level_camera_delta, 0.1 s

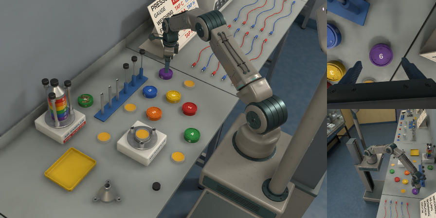R 114 1177 1476, 0 100 -1, 5 1 100, 93. Base. Camera 1249, 6 71 70, 100 -8 0

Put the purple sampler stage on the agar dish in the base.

R500513500500500500497 B500500500
